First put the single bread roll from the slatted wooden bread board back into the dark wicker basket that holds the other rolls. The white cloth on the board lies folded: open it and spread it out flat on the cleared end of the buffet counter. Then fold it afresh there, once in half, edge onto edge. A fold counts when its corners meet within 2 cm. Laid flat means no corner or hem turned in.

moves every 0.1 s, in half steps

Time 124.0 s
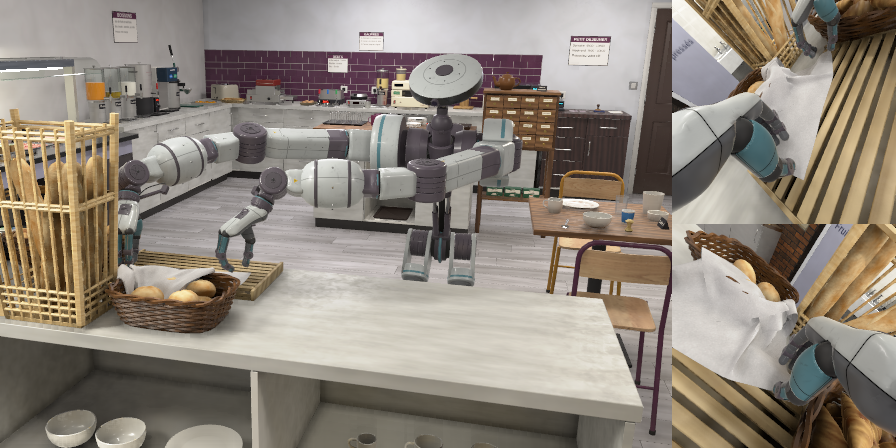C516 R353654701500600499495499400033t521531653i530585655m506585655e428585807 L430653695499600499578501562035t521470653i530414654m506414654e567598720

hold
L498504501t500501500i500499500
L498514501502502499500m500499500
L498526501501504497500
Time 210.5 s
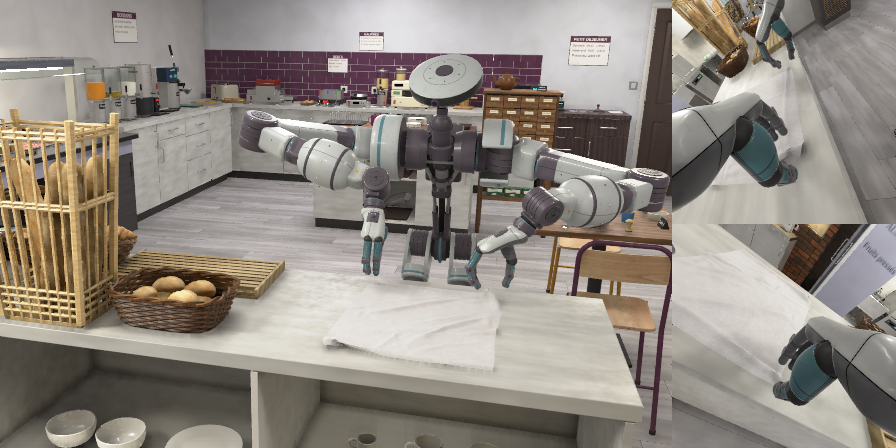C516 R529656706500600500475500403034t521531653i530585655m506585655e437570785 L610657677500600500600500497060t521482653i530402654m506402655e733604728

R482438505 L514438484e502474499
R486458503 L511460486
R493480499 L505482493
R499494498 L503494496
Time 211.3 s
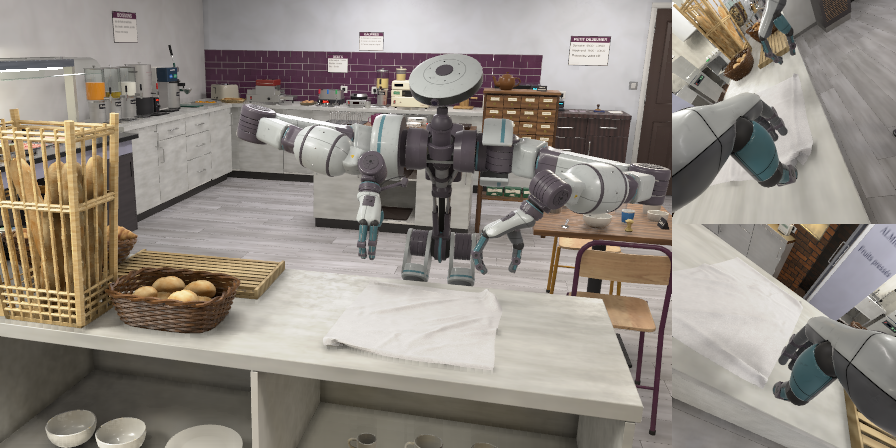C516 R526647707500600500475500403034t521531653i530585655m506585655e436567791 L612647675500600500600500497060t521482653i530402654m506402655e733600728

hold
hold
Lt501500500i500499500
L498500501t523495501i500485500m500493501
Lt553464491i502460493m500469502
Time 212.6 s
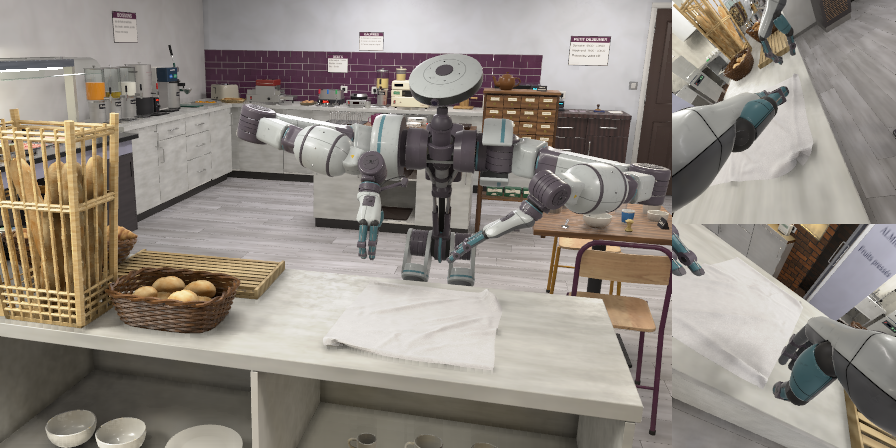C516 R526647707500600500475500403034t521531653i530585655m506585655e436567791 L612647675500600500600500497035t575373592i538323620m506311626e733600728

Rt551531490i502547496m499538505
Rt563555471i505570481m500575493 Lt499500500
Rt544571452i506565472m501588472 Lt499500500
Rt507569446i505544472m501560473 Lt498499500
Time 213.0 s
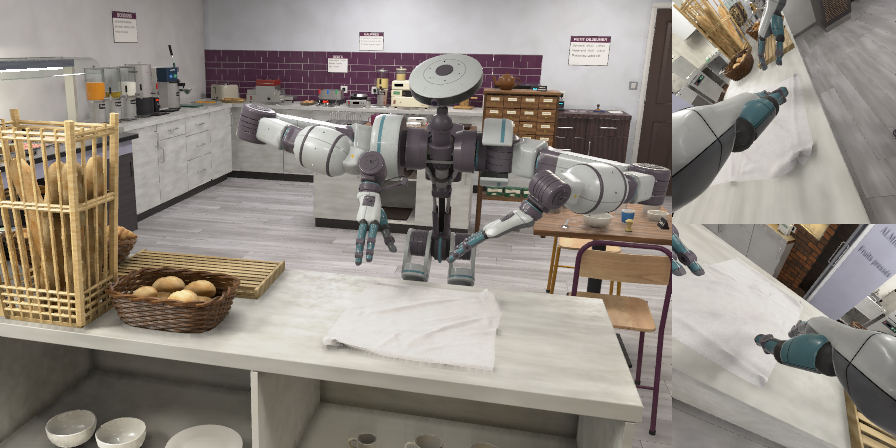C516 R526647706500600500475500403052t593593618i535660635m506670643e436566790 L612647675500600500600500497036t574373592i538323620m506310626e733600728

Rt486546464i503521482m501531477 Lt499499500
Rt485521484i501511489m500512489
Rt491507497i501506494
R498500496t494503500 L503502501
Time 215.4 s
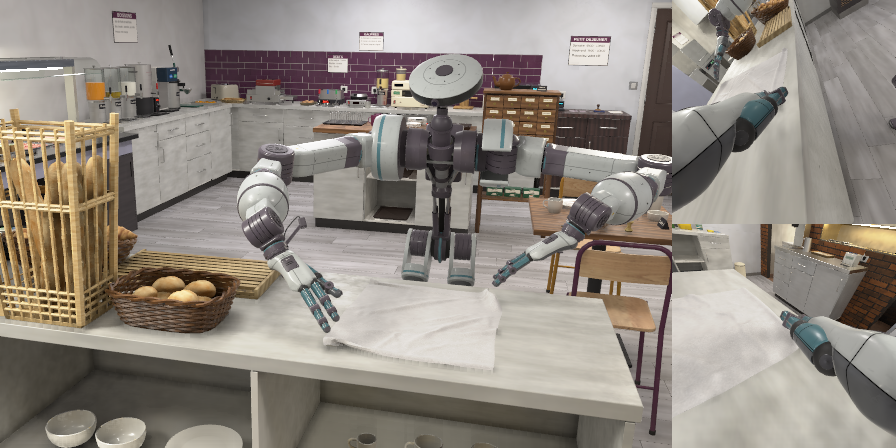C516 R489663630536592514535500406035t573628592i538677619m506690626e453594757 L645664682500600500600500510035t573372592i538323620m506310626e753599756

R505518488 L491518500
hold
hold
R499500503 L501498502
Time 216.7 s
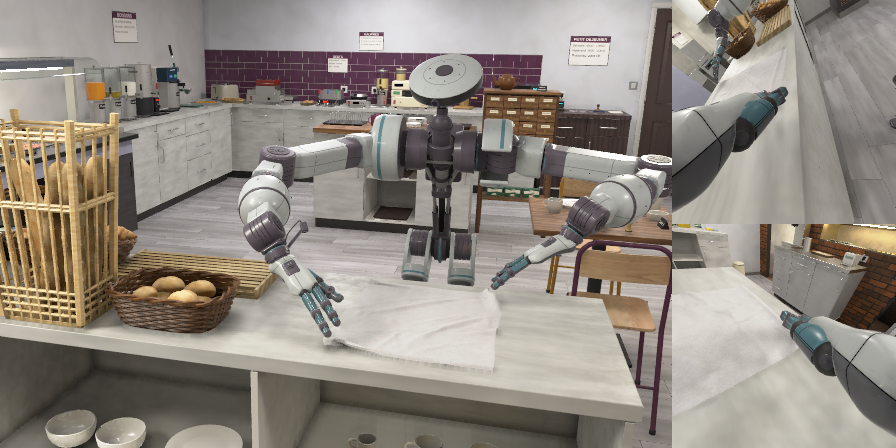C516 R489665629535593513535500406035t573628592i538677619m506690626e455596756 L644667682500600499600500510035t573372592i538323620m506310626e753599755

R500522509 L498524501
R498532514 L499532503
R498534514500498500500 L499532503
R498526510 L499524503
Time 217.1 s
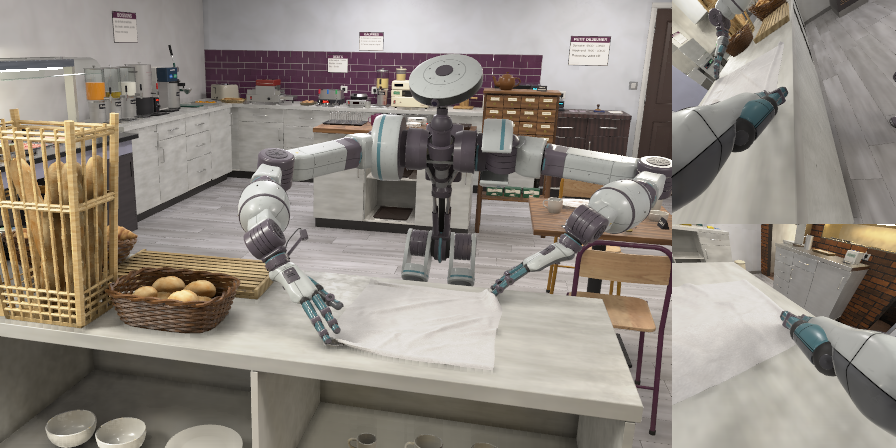C516 R489672632535593513535500406035t573628592i538677619m506690626e453598758 L644673682500600500600500510035t573372592i538323620m506310626e752601755

hold
hold
L502502499502500499500
hold
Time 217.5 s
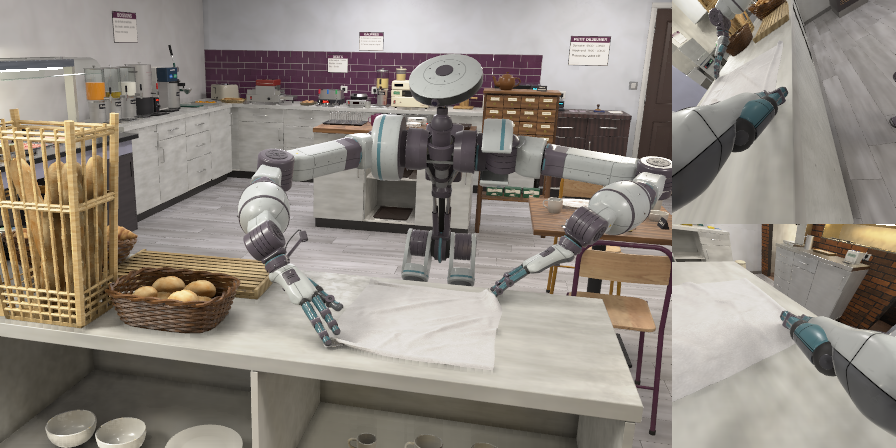C516 R489672632535593513535500406035t573628592i538677619m506690626e453599758 L644674682500600500600500509035t573372592i538323620m506310625e752601755

hold
hold
R501500502
R501502502
L501502502m500501502
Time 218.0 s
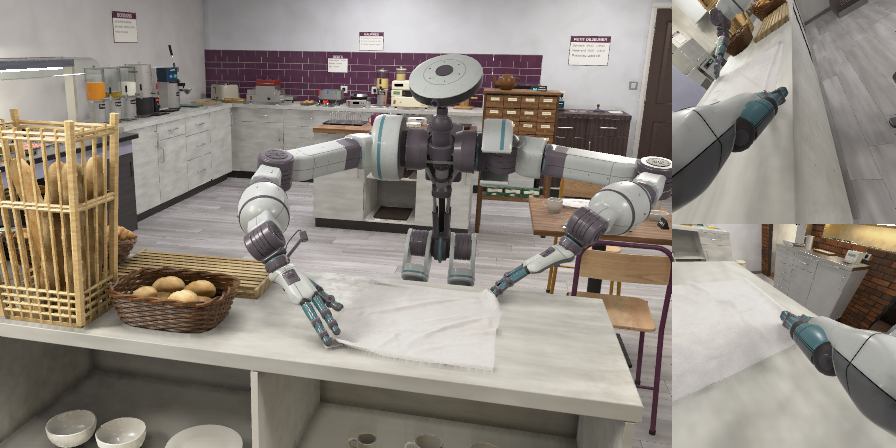C516 R489672632535593513535500406035t573628592i538677619m506690626e453599758 L644674682500600500600500509035t573372592i538323620m506310625e752601754

hold
R501504502 L500502500m500502502
R495504498m500499500 L508502503m500502501
R486502494m500499500 L518502509m500502501
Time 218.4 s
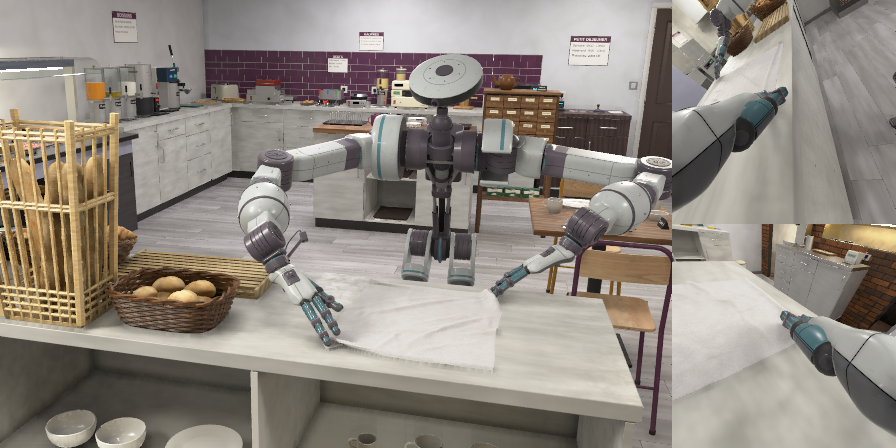C516 R489673632535593513535500406035t573628592i538677619m506691625e453599758 L644674682500600500600500510035t573372592i538323620m506309625e753601755

R479502490 L524498512m500503502
R478506487 L523496515m500502503
R479508486 L521494514
R479508486 L516496514
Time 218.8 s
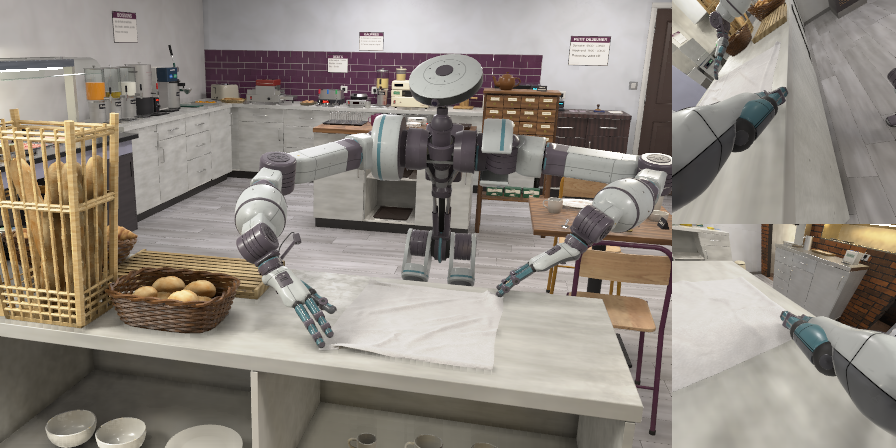C516 R484673630535593513536499407036t573628592i538677619m508691624e455601756 L649673686500600500600500510035t573372592i538323620m506311627e755599760

R486506489m498498503 L510498511m501500500
Rm497497503 L505498504m500499499
R497504499m497497504
Rm496497504 L499500498
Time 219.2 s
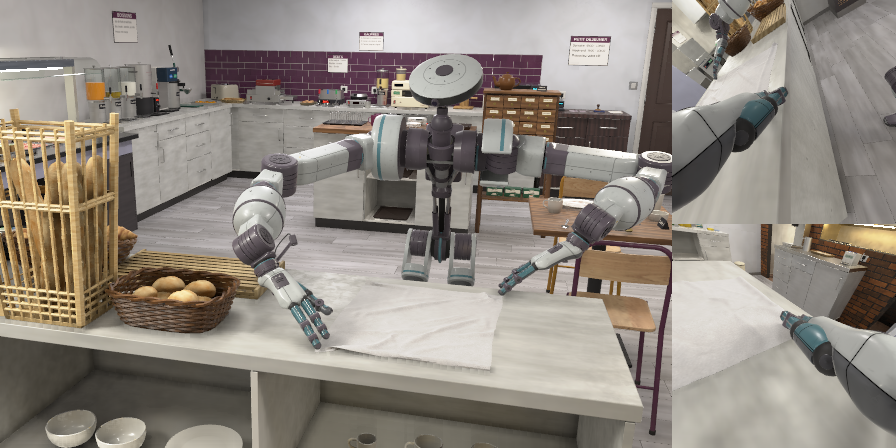C516 R483674628535593512536499407036t573628592i538677619m508691624e457602755 L651673687500600500600500510035t573372592i538323620m506311626e756598762

Rm496497504e504486495
Rm496496505
hold
R500506500m497496505
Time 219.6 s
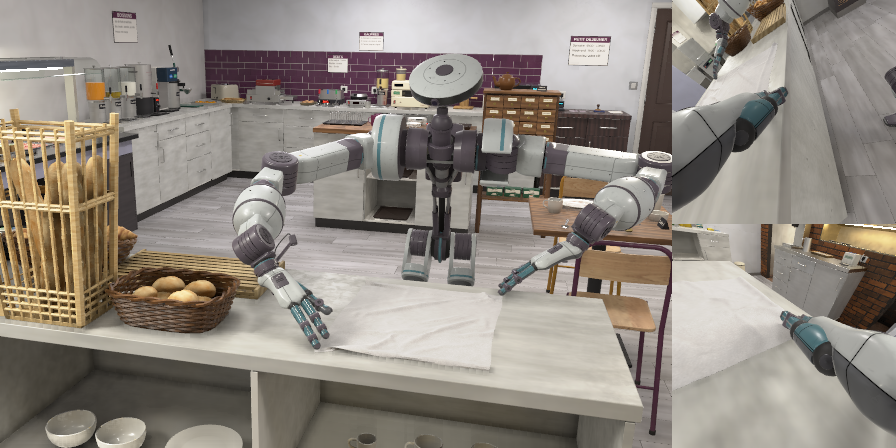C516 R483673628535593512536498407036t573628592i538677619m507691625e457600754 L651673687500600500600500510035t573372592i538323620m506310626e756598762

Rm497495505
hold
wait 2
Rm496495505
L500494500
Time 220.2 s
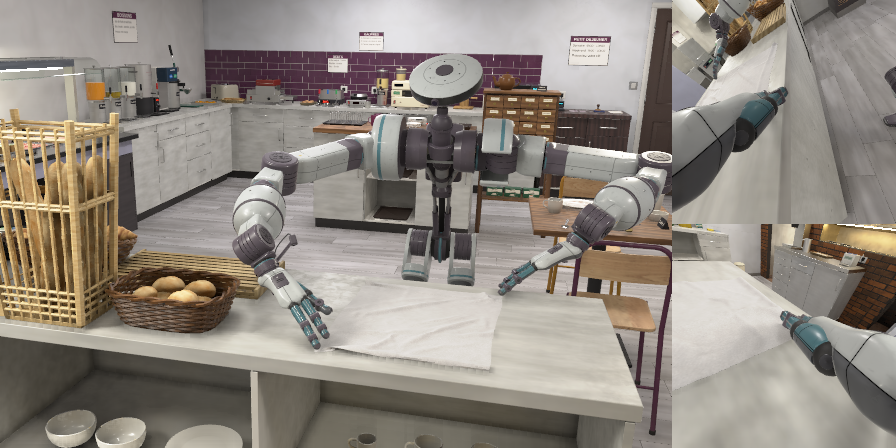C516 R483673628535593511536498407035t573628592i538677619m506690625e456601755 L650673687500600500600500510035t573372592i538323620m506310626e756598762

Rm497495506 L500474500
Rm497495506 L496454493
L485442476500498500500
L471446456500496500500
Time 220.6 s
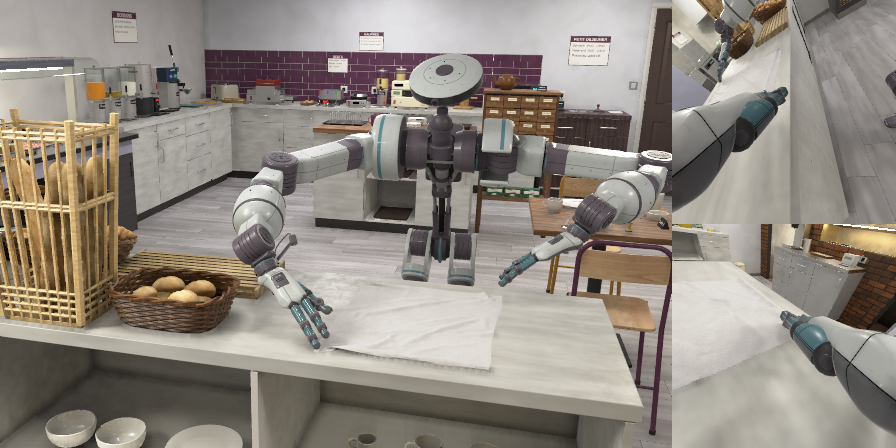C516 R483673628535593511536498407035t573628592i538677619m506690625e456601755 L649664685500600500599500510035t573372592i538323620m506310626e755597761

L457462434500494500500
L447478419500494500500
L443484415500494500500e452520419
L443484415500492500500e448514421
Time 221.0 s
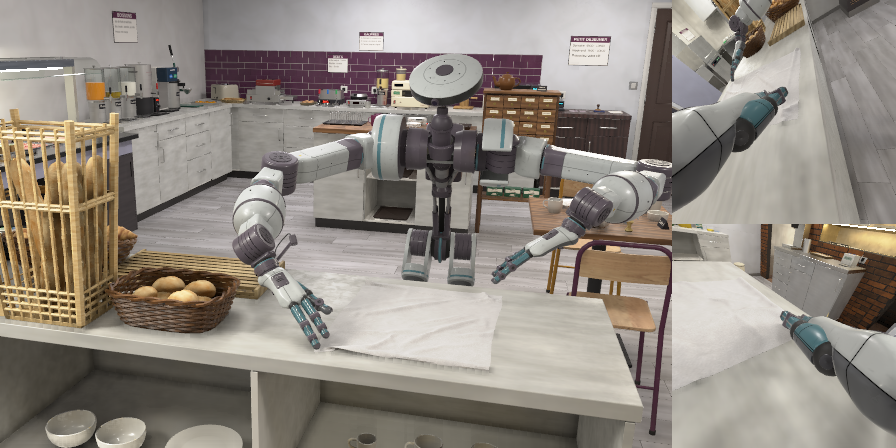C516 R483673628535593511536498407035t573628592i538677619m506690626e456600755 L639658670500600500599500514035t573372592i538323620m506310626e747601746

L445482414500492500500e446512424
L445482414497494499500e442512426
L445484414497494499500e439512428
L444484416497492499500e439508433
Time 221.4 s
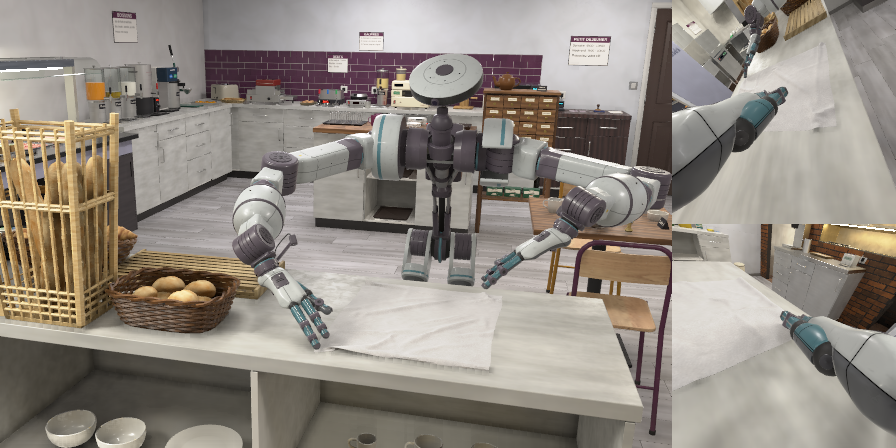C516 R483673628535593511536498407035t573628592i538677619m506690626e456601755 L629654654500600501598500518035t573372592i538323620m506310626e735604730

L443482415498492501500e435502434
L445482414497494499500e432500436
Rm498495505 L445484414497494499500e429500440
L443484415497492499500e425498442
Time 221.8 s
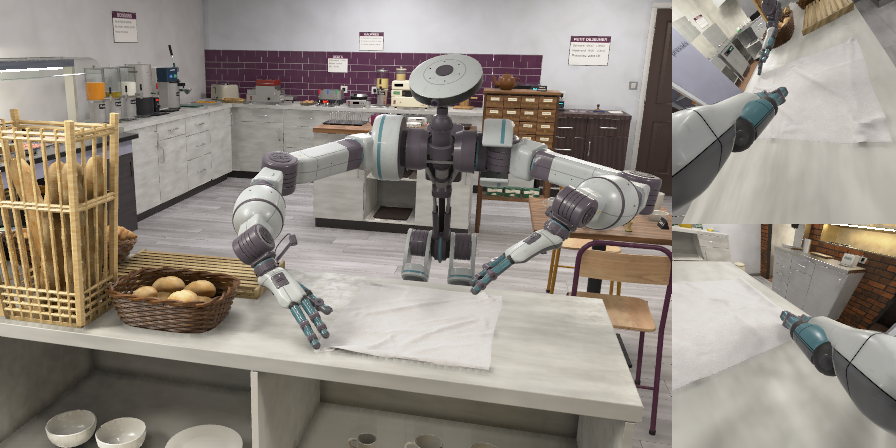C516 R483673628535593511536498407035t573628592i538677619m506689626e456601755 L615650634500600501597500524035t573372592i538323620m506310626e720604716

L444484416497492499500e425492446
L446484415497494499500
L449484418497494499500
L454486427497494499500
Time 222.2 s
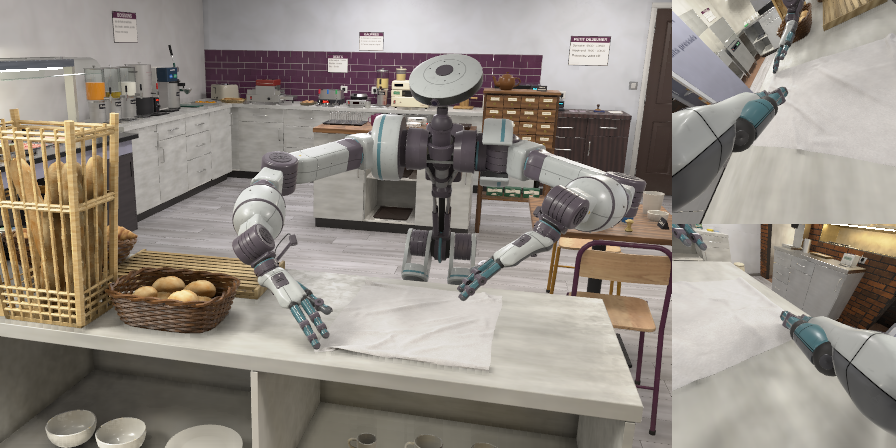C516 R483673628535593511536498407035t573628592i538677619m506689626e456601755 L605647619500600502596500528035t573372592i538323620m506310626e702603704

L465490444497494499500
L477494464
Rm497496505 L491498482
hold
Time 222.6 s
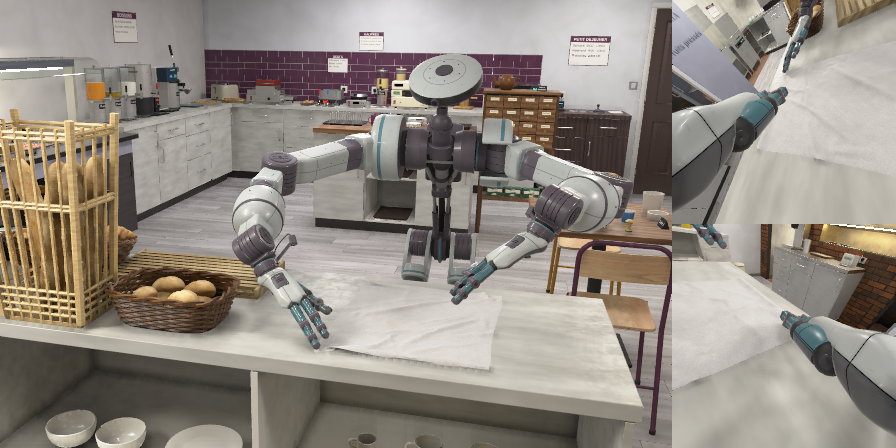C516 R482673628536593511536498407035t573628592i538677619m507689626e456601755 L598644609500600501595499531035t573372592i538323620m506310626e693603700

hold
R500506500 L500502500498500501500
hold
hold
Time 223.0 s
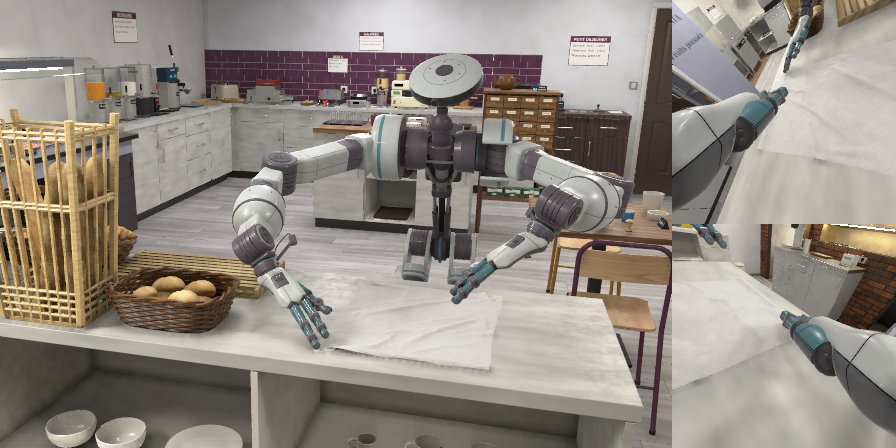C516 R482673628536593511536498407035t573628592i538677619m506689626e456601755 L598644608500600500595500531035t573372592i538323620m506310626e693603700

hold
hold
L499502498
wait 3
L499502498t501500500i500501501
Lt512510507i498508509m500505504
Lt527544528i495521520m500516514
Lt513580549i494531525m500541524
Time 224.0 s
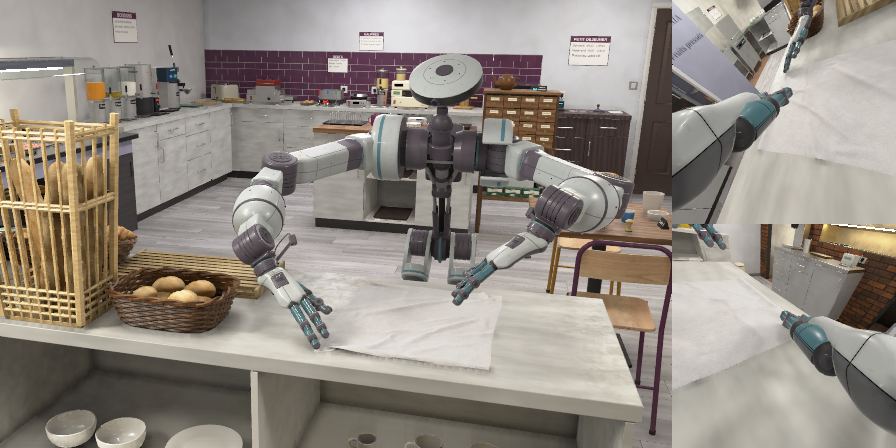C516 R482673628536593511536498407035t573628592i538677619m506689626e456601755 L598645608500600500595500531036t580377595i537327625m506314629e693603700

Rm497496504 Lt470607555i494539525m500542520
Lt433601536m499535513
Lt440566514m500522506
Lt462532499m500513503
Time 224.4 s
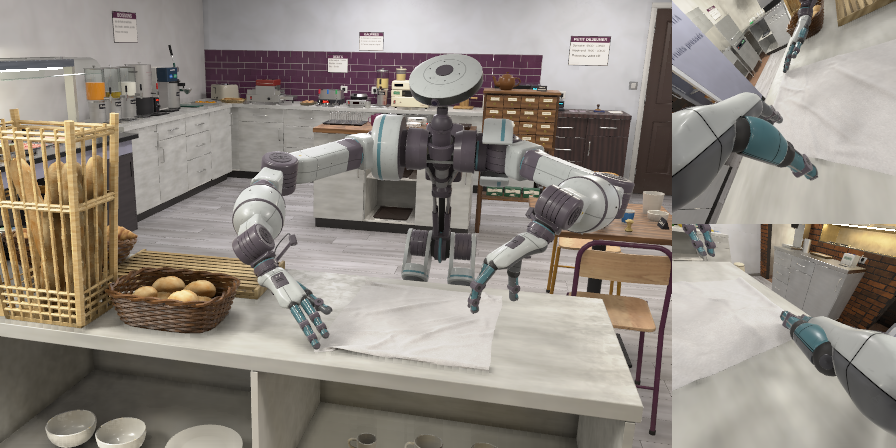C516 R483673628536593511536498407035t573628592i538677619m506689626e456601755 L598645608500600500595500531114t540500655i530369653m506363653e693603700

Lt487514497
Lt490506498
L498502496t494497500i500505501m500502500
L489506483t495491501i500508501m500505500e483494493
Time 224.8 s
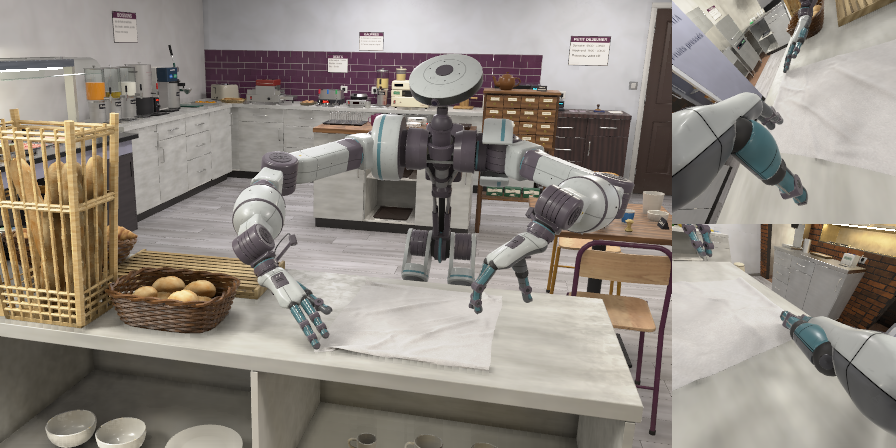C516 R482673628536593511536498407035t573628592i538677619m506689626e456601755 L598645608500600500595500531119t525513652i530370653m506370655e693603700

Rm497497504 L474508466500498500500t498488501i500510501m500509500
L458512448500496500500t499488500i500510500m500511500
L447516435t500489500i500510500m500511500
L445518432499496498500t500489500i500510500m500511500
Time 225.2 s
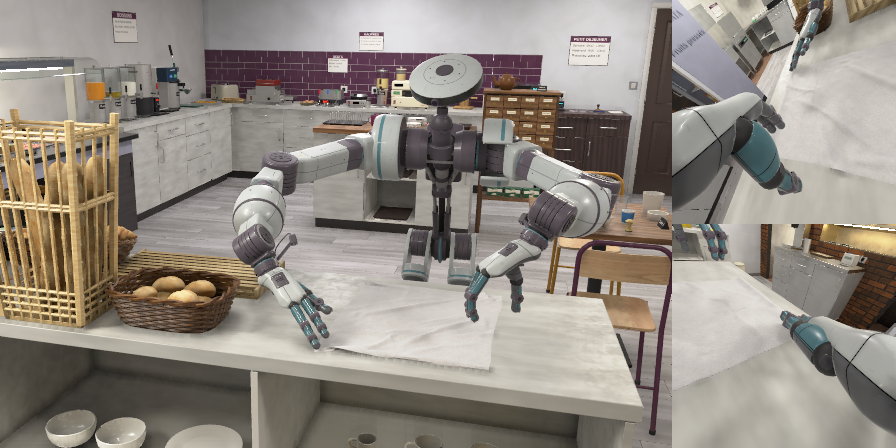C516 R483673628535593511536498407035t573628592i538677619m506690626e456600755 L592646600499600501594500533096t521499653i530383655m506380655e679603695

L448516434t500490500i500510500m500511500
L460512448t500489500i500511500m500511500
Rm497495505 L474508466497498499500t500496500i500511500m500511500
L486504482t500498500i500505500m500505500
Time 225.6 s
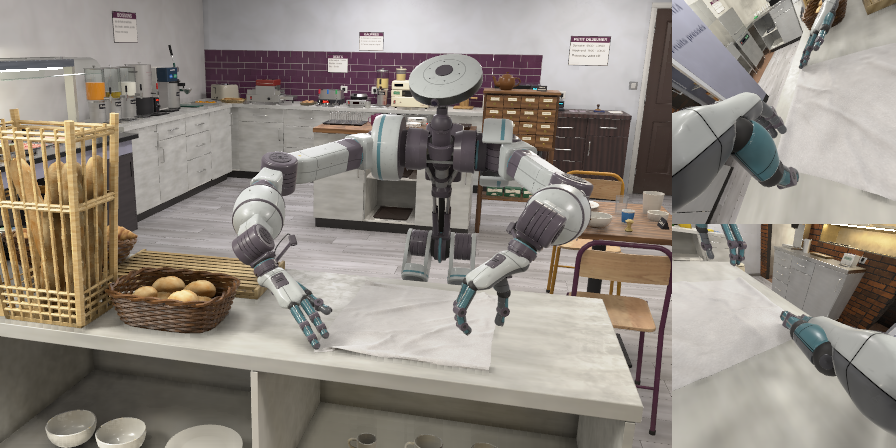C516 R482673628536593511536498407035t573628592i538677619m506690625e456601755 L582649588500600501594500534071t521486653i530396655m506394655e660602691

R503506501 L496502493497498499500t500498500i500504500m500505500e494494496
Lm500504500e506492499
R500506500 Lt500497500
Lt500496500i500504500
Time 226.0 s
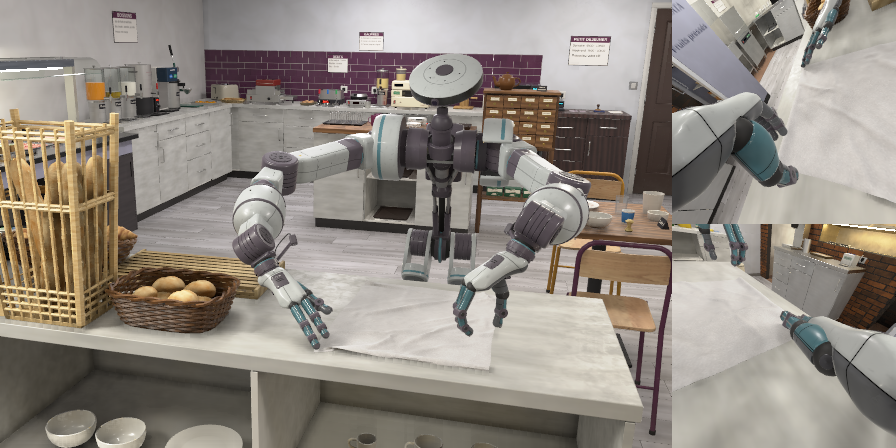C516 R483673628536593511536498407035t573628592i538677619m506690626e456600755 L581649587500600500594500535062t522484653i530402655m506401655e659601691

R498506501 L497502499t500499500i501500500
Rm498495505 Li500499500
Li500498500
hold
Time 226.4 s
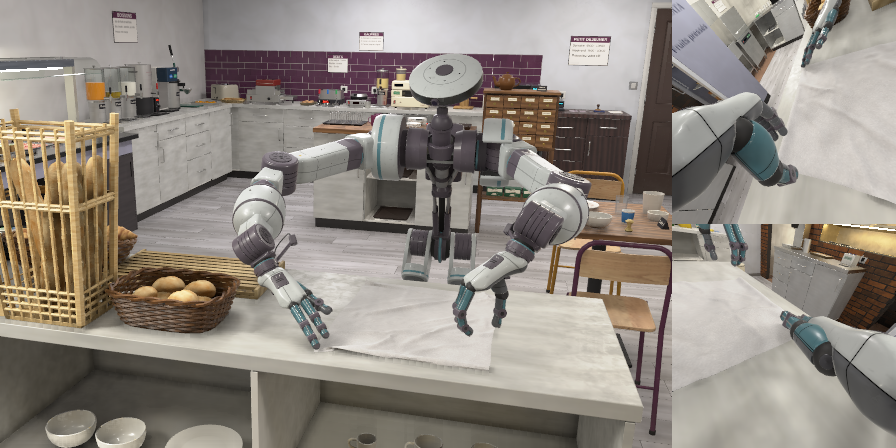C516 R483673628536593511536498407035t573628592i538677619m506690625e457600754 L581650587500600500594500535060t522483653i530402655m506401655e659601691

hold
hold
hold
Rm499496505
hold
hold
hold
Rm498495505
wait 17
Rm498496506
hold
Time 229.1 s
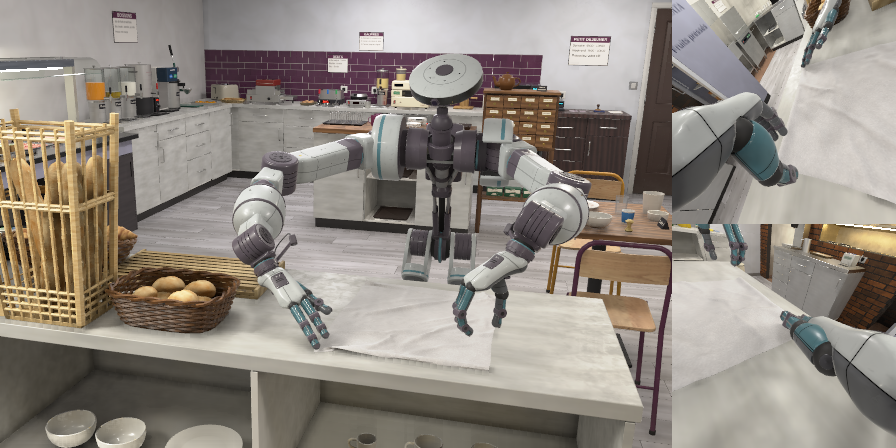C516 R482673628536593511535498407035t573628592i538677619m506690626e457600754 L581650587500600500594500535060t522483653i530402655m506401655e659601691

hold
Rm498498503
L501502497
Rm498499501
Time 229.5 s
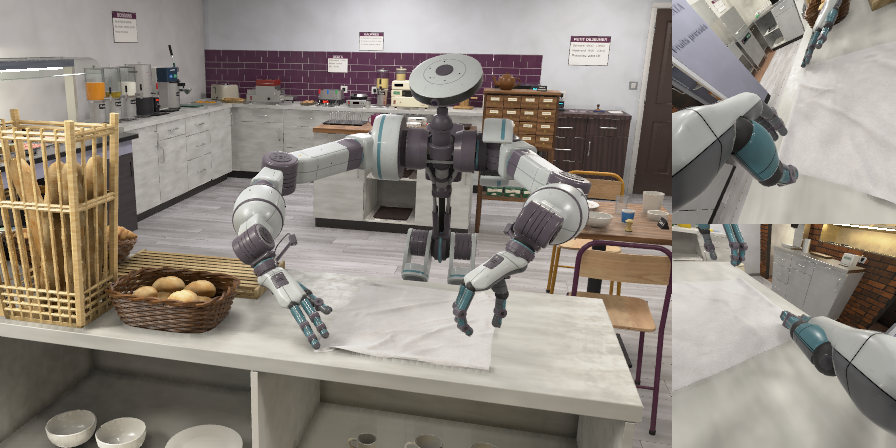C516 R482673628536593511535498407035t573628592i538677619m506690626e456600755 L581650587500600500594500535060t522483653i530402655m506401655e659601691

hold
Rm497496503
hold
Rm497495504
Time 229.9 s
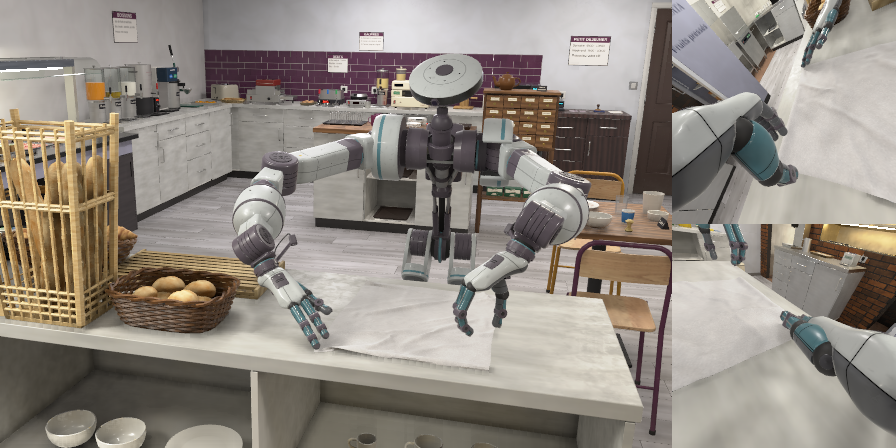C516 R483673628535593512536498407035t573628592i538677619m506690624e457600754 L581650587500600500594500535060t522483653i530402655m506401655e659601691

Rm498495505
hold
hold
Rm498495506
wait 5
Rm498495506
hold
hold
L496516502500506500500
